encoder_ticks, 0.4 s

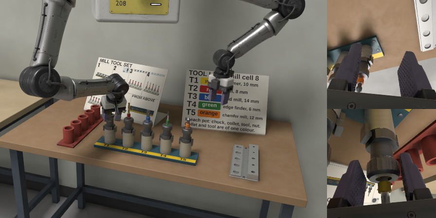R joints 26 20 -125 113 34 -74 106, -48 -79 143, -39 -8 -92, 20 -98 0, 47. L joints 37 81 -126 136 2 -53 34, 60 361 239, 0 0 -100, 87 50 0, 50. Torso joints 702. Base. Camera 1295 -259 736, -89 27 -38, 27 96 6
2347,2275,622,3330,2430,1202,3250,47,2468,2972,618,3595,2069,1447,2433,50,702,0,0,2048

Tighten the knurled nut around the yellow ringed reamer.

2200,2445,776,3371,2242,1353,3586,50,2468,2973,619,3593,2070,1448,2432,50,702,0,0,2048
